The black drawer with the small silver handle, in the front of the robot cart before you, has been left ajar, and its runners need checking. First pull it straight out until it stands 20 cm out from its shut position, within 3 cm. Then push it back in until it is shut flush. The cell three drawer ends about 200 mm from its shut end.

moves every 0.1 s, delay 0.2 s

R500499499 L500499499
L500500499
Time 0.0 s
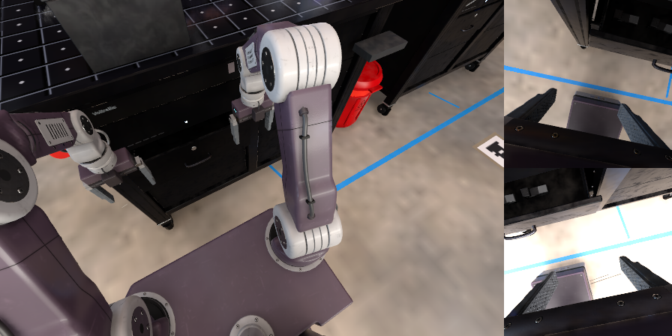C559 R498649371500600500587500549110e513548319 L409652321500600500587500549110e428548272

R500500499
Re499496503 Le499496503
Re499493505 Le498493505
Re498491506 Le497491507
Re498491507 Le497491507
Re498489507 Le497490508
R500500499e498489509 L500500499e497489509
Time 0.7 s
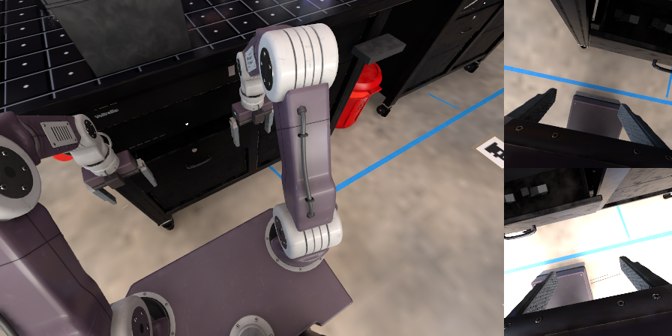C559 R498653371500600499587500549110e513549320 L409656321500600500587500549110e427549274

Re497488509 Le496488510
Re497488510 Le496488510
Re497488510 Le496489510
Re497488510 Le496489510
Re497489510 Le496489511
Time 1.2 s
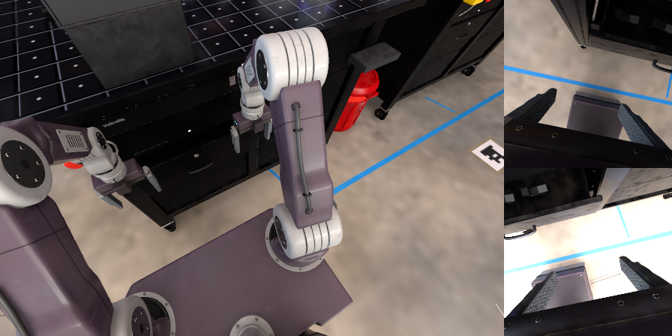C559 R498663371500600499587500549110e511553325 L409666321500600500587500549110e425553278

Re497489510 Le496490511
Re497490510 Le496490510
Re497490510 Le496491510
Re497490510 Le496491510
R500498500e498492509 Le497492509
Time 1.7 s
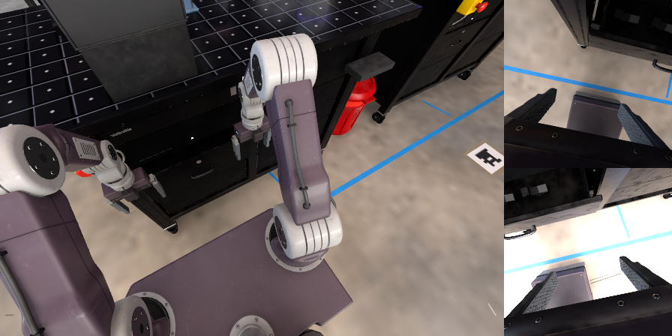C559 R498674371500600499587500549110e510558330 L409677321500600500587500549110e423559284

Re498493507 Le497494507
Re499495505 L500498499e498495505
R500498499e499496504 Le499496504
Re499497502
hold
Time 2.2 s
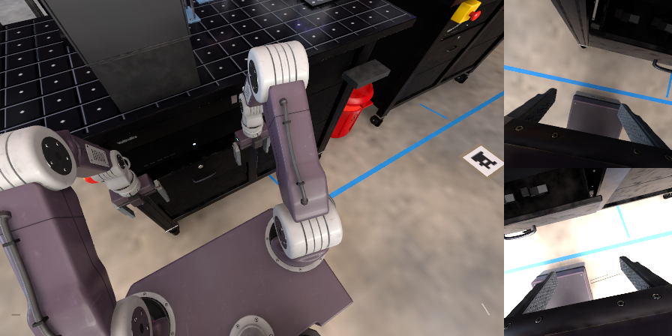C559 R498683371500600500587500549110e509563335 L409686321500600500587500549110e422564288

hold
R500499499
R499501497500497498500
R497503495500494495494
R495504494501492494500
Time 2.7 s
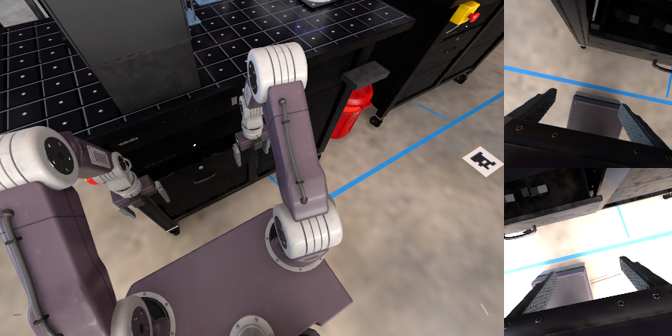C559 R498684371500600500587500549110e508564335 L409687321500600500587500549110e421565289

R494504494501491493491
R494505493501490493500
R494506493502490493496
R494507492502489492500
R493507492502488492495
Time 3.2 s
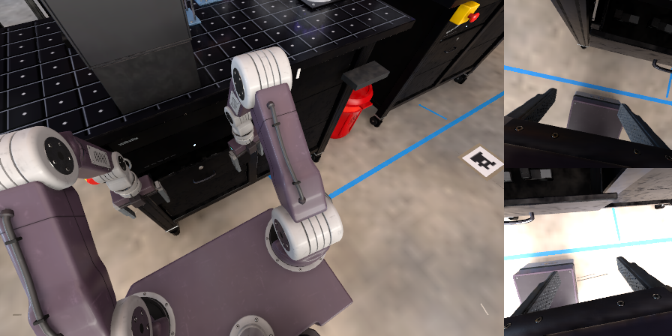C559 R495687368513599503576488564097e500566334 L409687321500600500587500549110e421565289

R491507492503487493500
R491507493503487493495
R490508493504486494500
R490508493504486494495 L501499500
R489508493504486495500
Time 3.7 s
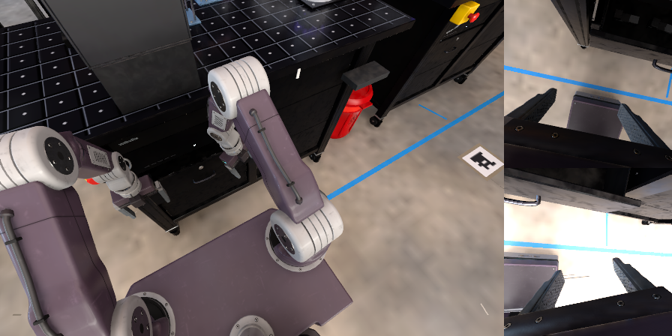C559 R491691365525596511559476577087e492569332 L409687321500600500587500549110e421565289

R489509494504485495495
R488509494504485495500
R487509494504485496494
R486509494504485496500
R486509495505484496495 L500499499
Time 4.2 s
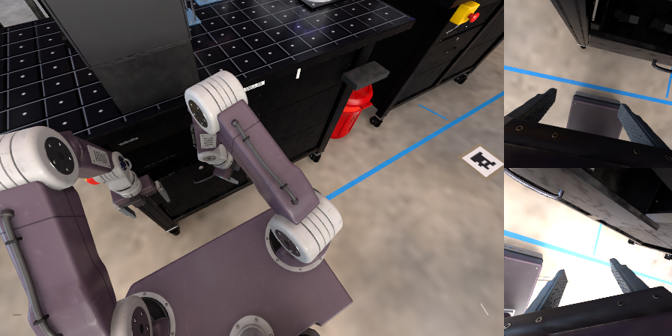C559 R484697361529592527530465589071e480574327 L409687321500600500587500549110e422565289

R485508496506484496500
R485509496506484496495
R484509497507484496500
R484508499508483497495
R484508499509483498500
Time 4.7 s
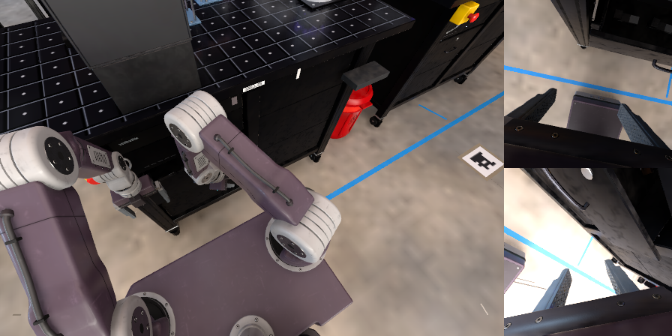C559 R477702360526587542503455589061e472580322 L409687321500600500587500549110e422565289

R484508499509483498495
R483508499510484499500
R483508499510484500495
R483507500509484502500
R483506500509485504496
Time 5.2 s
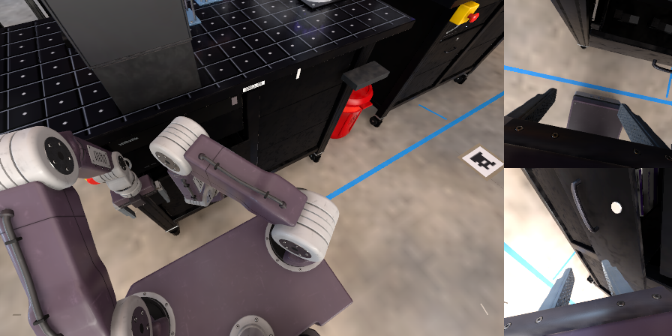C559 R468707359514577562475442577046e463589315 L409687321500600500587500549110e422565289

R483506500509486506500
R483506500508487507497
R484506499506489508500
R485506499505490509497
R487505500504491511500
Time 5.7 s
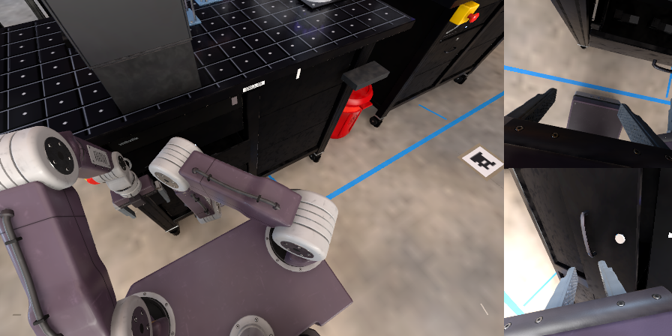C559 R457711360488565575463427558039e459603312 L409687321500600500587500549110e422565289

R488504500503492511497
R489504499502494511500
R491503499502495511500
R495501499
hold
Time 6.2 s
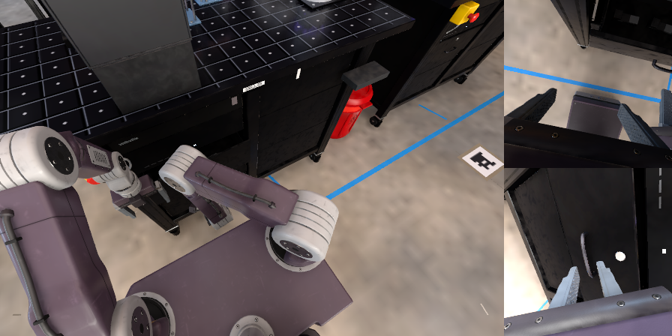C559 R451713359468558575470419550033e460611314 L409687321500600500587500549110e422565289

hold
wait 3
R501499501
hold
R501499500
hold
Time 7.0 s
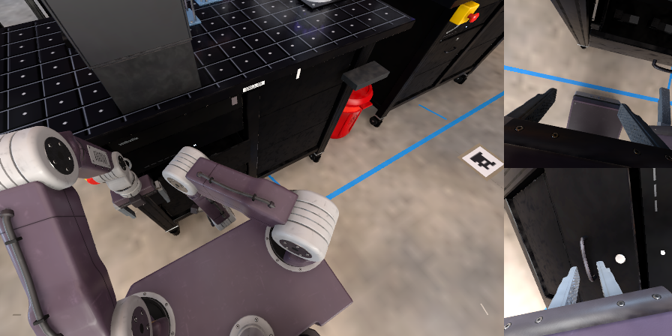C559 R450714360465556575472417549033e461614316 L409687321500600500587500549110e422565289

hold
R499501502500500501489
R497504505
R496507508
R495509510
R495510511
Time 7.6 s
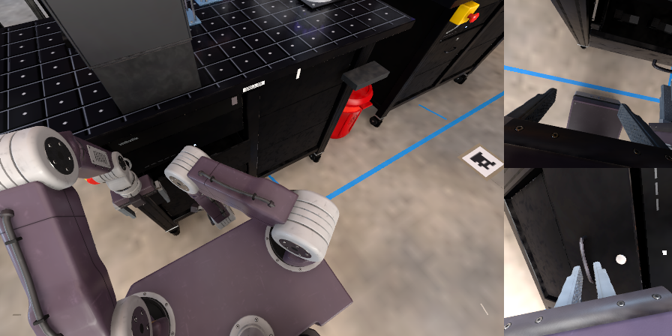C559 R449715361464556575473417549022e461615317 L409687321500600500587500549110e422565289

R495510511
R495509511
R495509510
R496507509
R498505507
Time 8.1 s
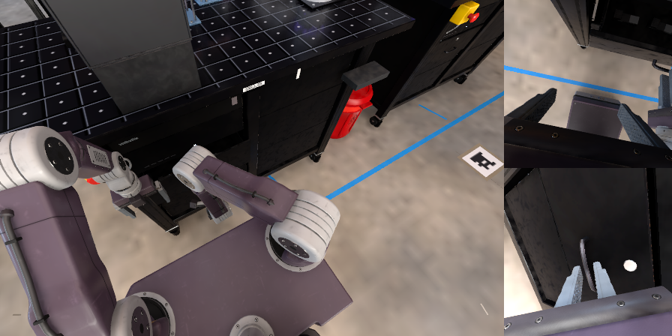C559 R446721368464556575473417549022e465620320 L409687321500600500587500549110e422565289

R499502503
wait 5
R500499499
hold
hold
hold
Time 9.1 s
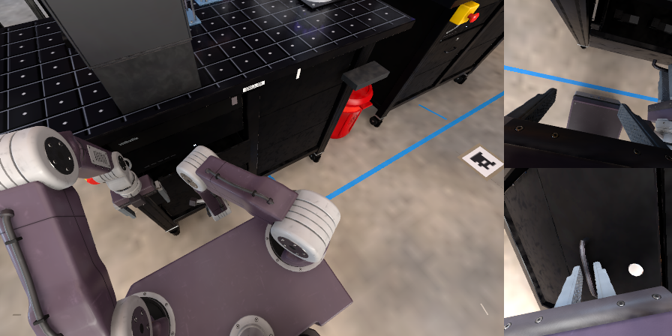C559 R445723370464556575473417549022e465621321 L409687321500600500587500549110e422565289

R500500500500500500478
hold
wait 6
R502498497
R503498495
R504498493
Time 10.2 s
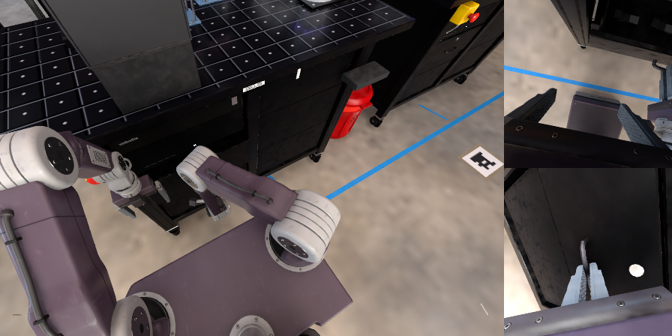C559 R445723370464556575473417549010e465621321 L409687321500600500587500549110e422565289

R505498492
R506498491
R506498491
R506498490
R507498490
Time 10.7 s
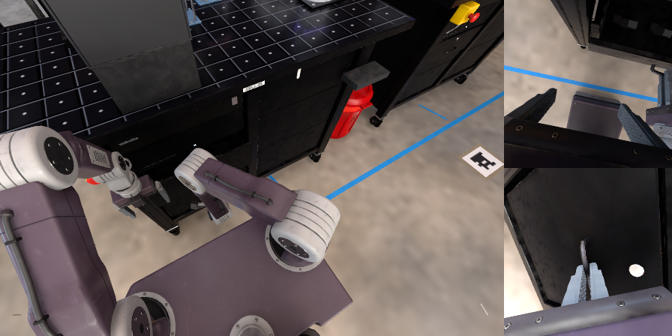C559 R447723365464556575473417549010e464622319 L409687321500600500587500549110e422565289

R507498489
R508498488
R508498487
R508498487
R508499487
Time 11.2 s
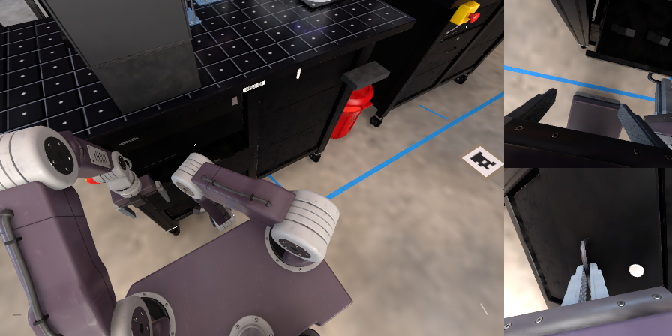C559 R450723360464556575473417549010e463623316 L409687321500600500587500549110e422565289

R508499487
R508499487
R508499487
R508499487
R508499487
